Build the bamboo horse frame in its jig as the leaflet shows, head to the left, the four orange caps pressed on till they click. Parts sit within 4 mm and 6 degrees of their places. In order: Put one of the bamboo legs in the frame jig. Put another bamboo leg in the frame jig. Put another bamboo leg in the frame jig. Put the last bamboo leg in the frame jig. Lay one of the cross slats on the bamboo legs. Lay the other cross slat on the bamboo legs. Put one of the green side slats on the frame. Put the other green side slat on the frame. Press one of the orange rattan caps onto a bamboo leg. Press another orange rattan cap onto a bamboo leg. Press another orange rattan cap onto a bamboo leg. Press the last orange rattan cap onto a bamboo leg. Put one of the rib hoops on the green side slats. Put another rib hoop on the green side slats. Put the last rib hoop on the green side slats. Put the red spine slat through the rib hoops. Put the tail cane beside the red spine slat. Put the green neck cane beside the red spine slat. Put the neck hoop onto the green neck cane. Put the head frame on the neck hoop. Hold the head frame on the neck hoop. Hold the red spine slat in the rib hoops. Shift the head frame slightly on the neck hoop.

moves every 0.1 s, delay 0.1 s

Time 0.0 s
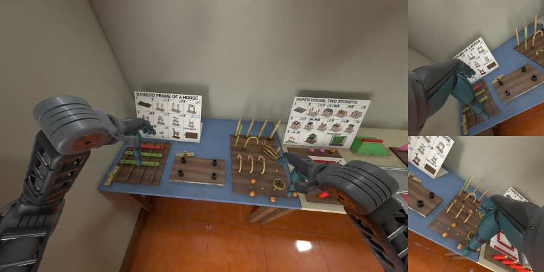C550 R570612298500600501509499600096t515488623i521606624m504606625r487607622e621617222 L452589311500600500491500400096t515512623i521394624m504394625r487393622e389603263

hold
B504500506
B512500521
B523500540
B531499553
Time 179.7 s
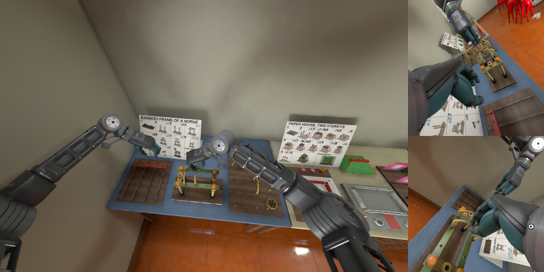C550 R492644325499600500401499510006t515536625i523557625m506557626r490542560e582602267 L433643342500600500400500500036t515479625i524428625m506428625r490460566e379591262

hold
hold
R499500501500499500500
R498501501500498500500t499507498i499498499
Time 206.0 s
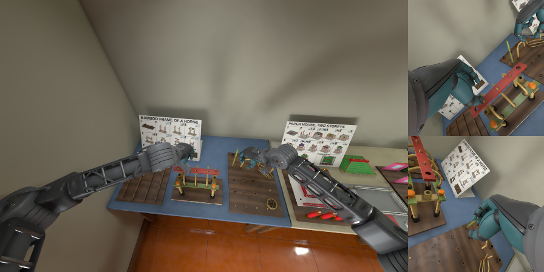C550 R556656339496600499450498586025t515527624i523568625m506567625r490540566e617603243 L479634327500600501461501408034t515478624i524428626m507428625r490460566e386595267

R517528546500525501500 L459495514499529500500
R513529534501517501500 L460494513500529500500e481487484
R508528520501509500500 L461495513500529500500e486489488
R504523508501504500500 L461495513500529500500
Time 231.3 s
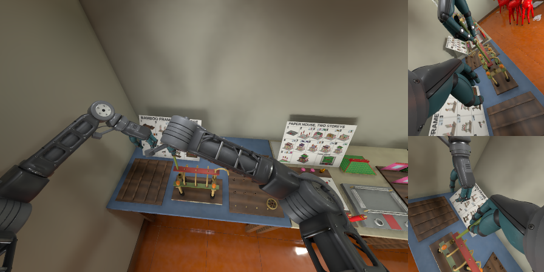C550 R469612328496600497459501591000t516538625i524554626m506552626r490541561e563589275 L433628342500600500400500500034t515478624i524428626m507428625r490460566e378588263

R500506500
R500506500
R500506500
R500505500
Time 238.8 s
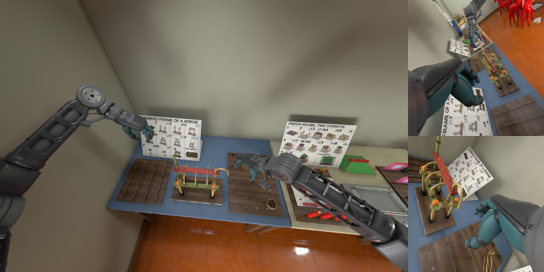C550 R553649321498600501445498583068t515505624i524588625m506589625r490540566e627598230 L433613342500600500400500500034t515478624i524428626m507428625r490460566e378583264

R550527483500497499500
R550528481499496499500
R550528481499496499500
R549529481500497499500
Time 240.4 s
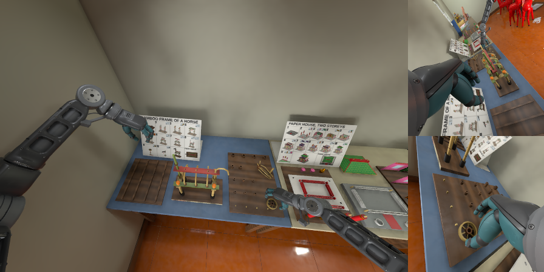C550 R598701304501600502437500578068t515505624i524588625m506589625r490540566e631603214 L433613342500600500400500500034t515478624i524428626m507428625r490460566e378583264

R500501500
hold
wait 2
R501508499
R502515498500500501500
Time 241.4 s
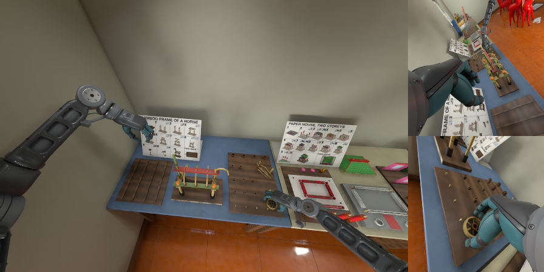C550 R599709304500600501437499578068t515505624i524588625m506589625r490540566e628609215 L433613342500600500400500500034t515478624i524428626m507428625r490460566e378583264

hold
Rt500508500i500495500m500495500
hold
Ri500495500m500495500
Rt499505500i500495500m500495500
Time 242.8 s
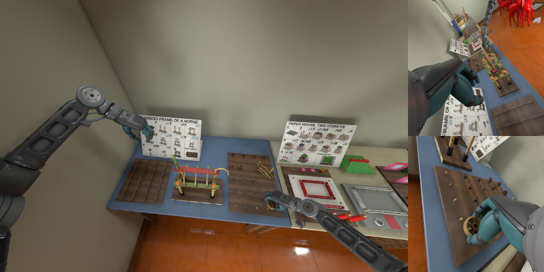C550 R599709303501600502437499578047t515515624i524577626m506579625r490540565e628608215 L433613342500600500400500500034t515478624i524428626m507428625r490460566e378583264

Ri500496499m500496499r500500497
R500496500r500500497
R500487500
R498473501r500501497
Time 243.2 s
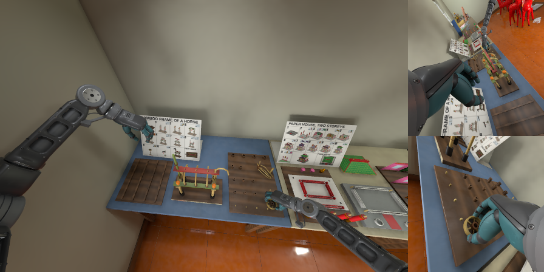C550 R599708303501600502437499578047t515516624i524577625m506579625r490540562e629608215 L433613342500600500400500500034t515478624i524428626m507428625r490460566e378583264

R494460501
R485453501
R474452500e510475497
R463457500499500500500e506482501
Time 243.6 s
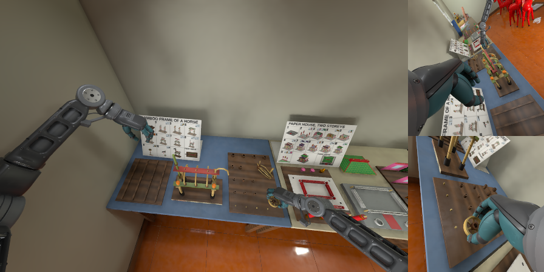C550 R595692303501600502437499578047t515515625i524576625m506579625r490541559e634598212 L433613342500600500400500500034t515478624i524428626m507428625r490460566e378583264

R455462500e503489504
R451466500
R451466500
R451466500
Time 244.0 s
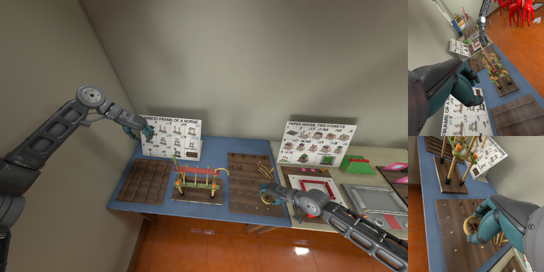C550 R575676301500600501437500578047t515515625i524576625m506579625r490541559e633594212 L432612340500600500400500500034t515478624i524428626m507428625r490460566e377582263

R450467500
R450467501
R451466502
R451466503
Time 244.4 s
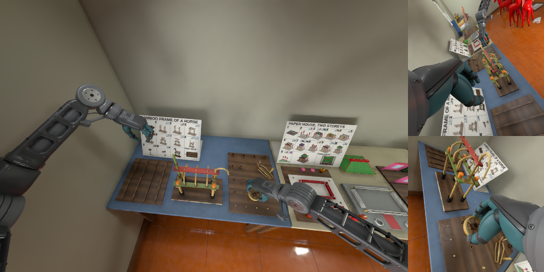C550 R558664301500600501437500578047t515515625i524576625m506579625r490541559e631596217 L432612340500600500400500500034t515478624i524428626m507428625r490460566e377582263

R451466505
R451467506
R451467507e476507537
R452466509e473504539
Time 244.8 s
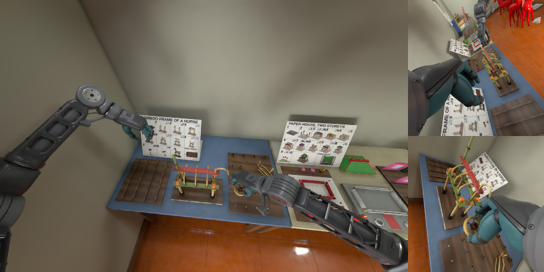C550 R538651303500600500437500578047t515515625i524576625m506579625r490541559e624601229 L432612340500600500400500500034t515478624i524428626m507428625r490460566e377582263

R452466511501500500500e470502540
R452467512e466501540
R452467512e463498540
R453467514e460493539
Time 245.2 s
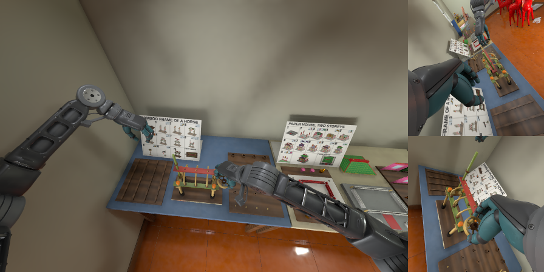C550 R519638309500600501437499577047t515516625i524576625m506579625r490541559e613603247 L433613342500600500400500500034t515478624i524428626m507428625r490460566e378583264

R453467515t499507499i500497500r499501499
R453467516
R453468517500500501500
R454467517
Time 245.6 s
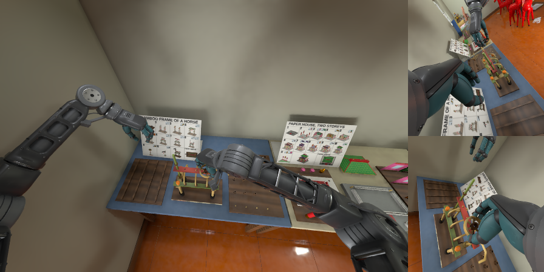C550 R500625315500600500437500577047t514516624i524576625m506579625r490542558e596599262 L433613342500600500400500500034t515478624i524428626m507428625r490460566e378583264

R454467517
R454468517
R453470517
R460482515t501507500i499497500
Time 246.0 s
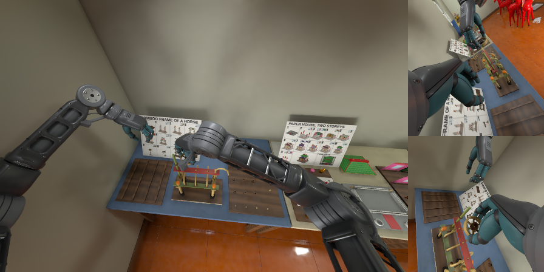C550 R481612322499600500437499577047t514516624i524576625m506579625r489542558e577592272 L433613342500600500400500500034t515478624i524428626m507428625r490460566e378583264

R471501510
R485514506
R494515502e496503500
R499509501
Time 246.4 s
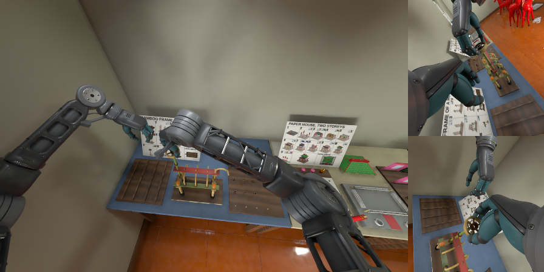C550 R469610327499600500437499577047t514516625i524576626m506579625r489542558e564589275 L433613342500600500400500500034t515478624i524428626m507428625r490460566e378583264

hold
R500502500
R500501500
hold
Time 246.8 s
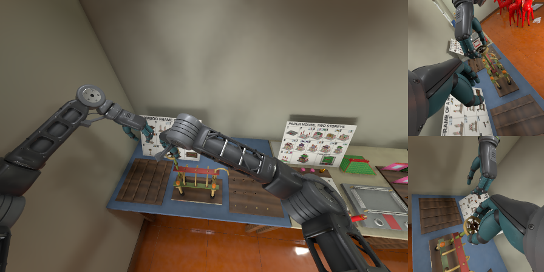C550 R468612327498600500437499577047t514516625i524576626m506579625r489542558e565590275 L433613342500600500400500500034t515478624i524428626m507428625r490460566e378583264

hold
hold
R500501500498500500500t502507499
R501503501496500501500
R501504501496500501500
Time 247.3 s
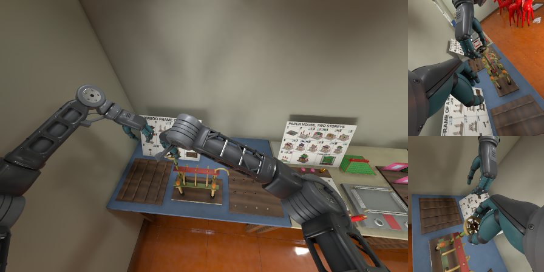C550 R469612327498600499437499577047t515516625i524576626m506579625r489542558e565590275 L433613342500600500400500500034t515478624i524428626m507428625r490460566e378583264

R501505500
R500504500
R500504500
R500504500t499507499
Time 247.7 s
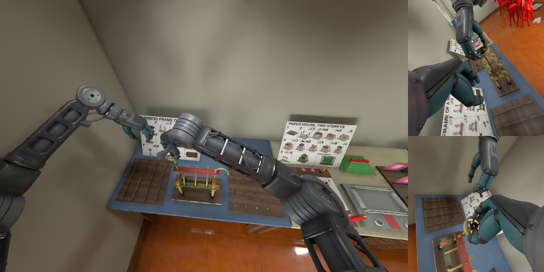C550 R469614327498600496437502577047t516516625i524577626m506579625r489542558e564591275 L433613342500600500400500500034t515478624i524428626m507428625r490460566e378583264

R500505500
R500505500
R500506500
R500506500
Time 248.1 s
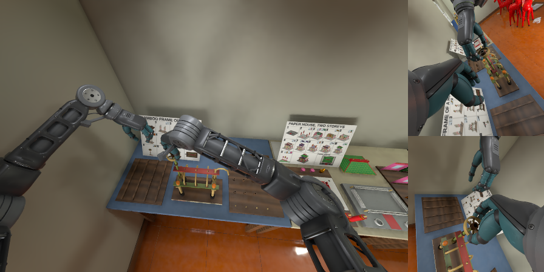C550 R469616327498600496437502577047t515516624i524577626m506579625r489542558e565592274 L433613342500600500400500500034t515478624i524428626m507428625r490460566e378583264

R501506500
R501505501
R500506501
R500506500
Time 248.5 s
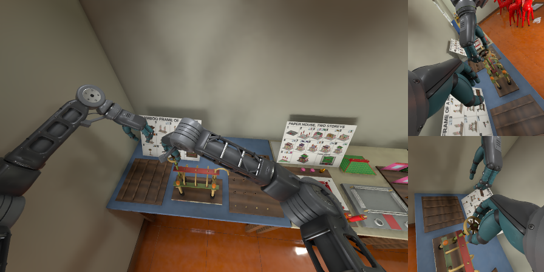C550 R469618327498600496437502577047t515516624i524577626m506579625r489542558e565593274 L433613342500600500400500500034t515478624i524428626m507428625r490460566e378583264

R500506499
R500505500
R500506500
R500506500
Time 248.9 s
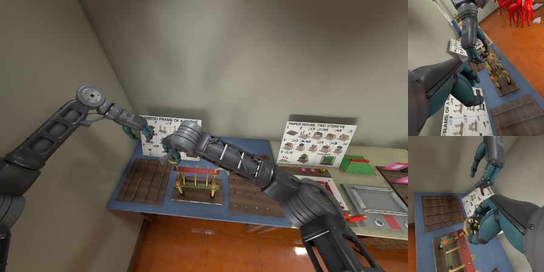C550 R469621327498600496437502578047t515516624i524577626m506579625r489542558e565594274 L433613342500600500400500500034t515478624i524428626m507428625r490460566e378583264

R500506500
R500506500
R500506500
R500506500
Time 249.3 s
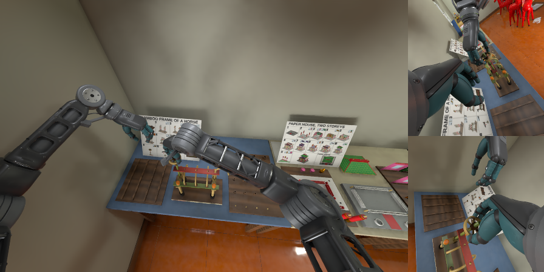C550 R469623327498600496437502577047t515516624i524577626m506579625r489542558e565596273 L433613342500600500400500500034t515478624i524428626m507428625r490460566e378583264

R500506500
R500506500
R500506500
R500506500
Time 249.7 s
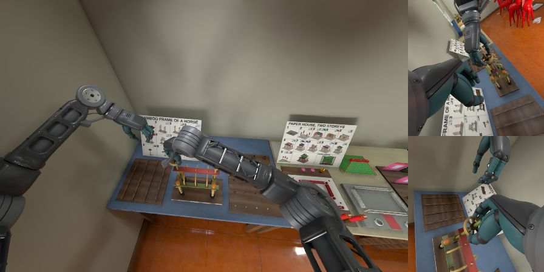C550 R469626327498600496437502577047t515516624i524577626m506579625r489542558e565596273 L433613342500600500400500500034t515478624i524428626m507428625r490460566e378583264

R500506500
R499505500
R499505500
R500506500
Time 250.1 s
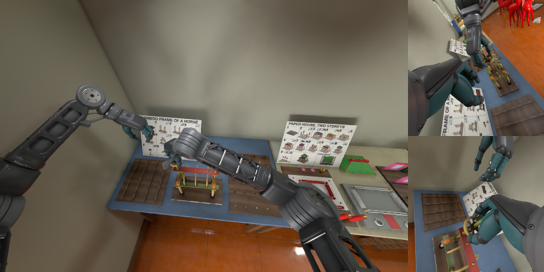C550 R469628327498600496437502578047t515516624i524577626m506579625r489542558e565598272 L433613342500600500400500500034t515478624i524428626m507428625r490460566e378583264

R500506500
R500506500
R500506500
R500506500
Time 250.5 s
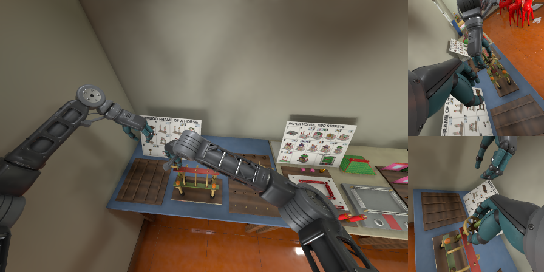C550 R469630327498600496437502577047t515516624i524577626m506579625r489542558e565599272 L433613342500600500400500500034t515478624i524428626m507428625r490460566e378583264

R500506500
R500505500
hold
R500501500
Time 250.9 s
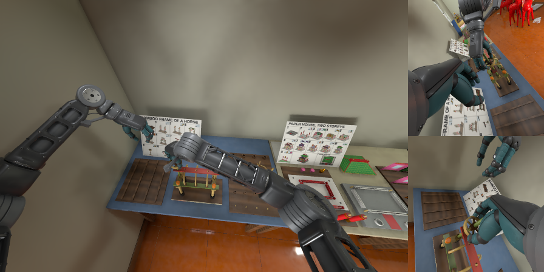C550 R469633327498600496437502578047t515516624i524577626m506579625r489542558e566600272 L433613342500600500400500500034t515478624i524428626m507428625r490460566e378583264

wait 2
Rt500504500i500498500m500499500
Rt500500501i500500501m500500501
Rt500498500i500502500m500502500
Rt500496500i500504500m500504500
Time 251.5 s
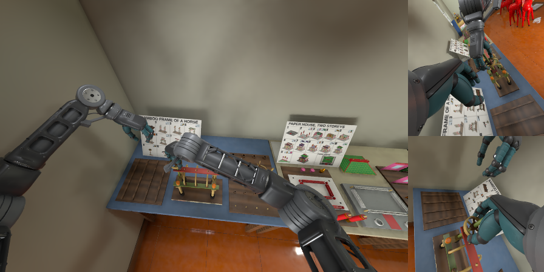C550 R469633327498600496437502578048t515515625i524577626m506579626r489542558e565600272 L433613342500600500400500500034t515478624i524428626m507428625r490460566e378583264

Rt500491499i500511499m500509499r500499502
Rm500507500r500499505
Ri500506500r501498506
Rt501498500i500501500r501499505
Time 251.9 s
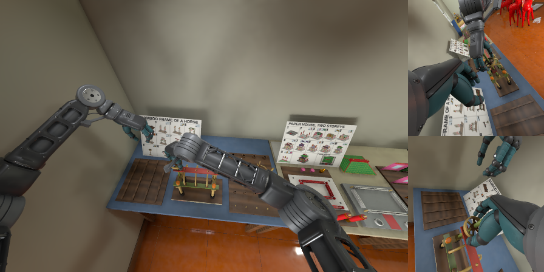C550 R469633327498600496437502578065t514507624i524587625m507587625r489541561e565600272 L433613342500600500400500500034t515478624i524428626m507428625r490460566e378583264

R500496500r500499504
R500490500r500500502
R500480500
R500469500e500482506
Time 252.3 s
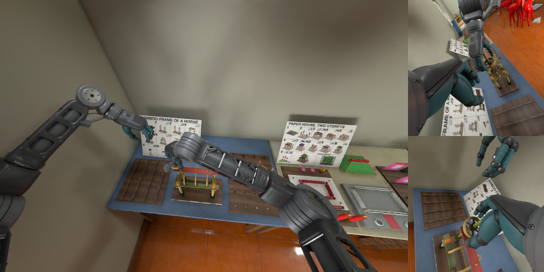C550 R469630327498600496437502577066t515506624i524587626m507587626r490540566e565598272 L433613342500600500400500500034t515478624i524428626m507428625r490460566e378583264

R500463500
R501462501
R501469500
R500477500
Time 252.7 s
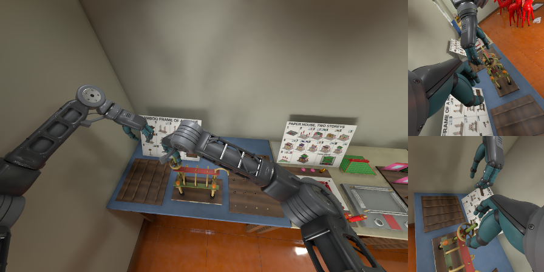C550 R469618327498600496437501577066t515506624i524587626m507587626r490540566e565592274 L433613342500600500400500500034t515478624i524428626m507428625r490460566e378583264

R500487500
hold
hold
hold
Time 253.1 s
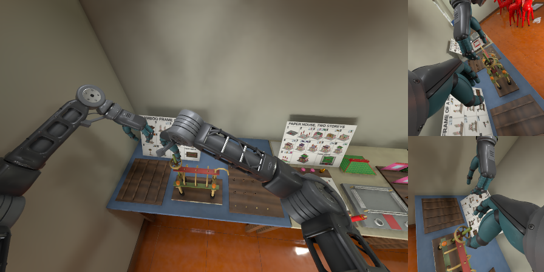C550 R469611327497600496437501577066t515506624i524587626m507587626r490540566e564589275 L433613342500600500400500500034t515478624i524428626m507428625r490460566e378583264

hold
L500501500
R500501500e501496499 Le500495500
Re501494499 L500501500e500492499
Re502491498 Le500489499
Re502492498 Le500489498
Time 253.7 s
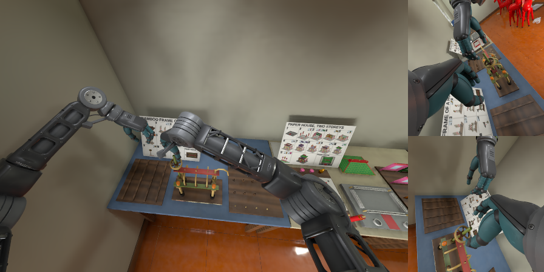C550 R469613327498600496437502577066t515506624i524587626m507587626r490540566e565590275 L433614342500600500400500500034t515478624i524428626m507428625r490460566e378583264

Re502490497 Le500486498
Re502490497 Le500486498
R500499500e501489498 Le500486499
Re501490498 Le500487499
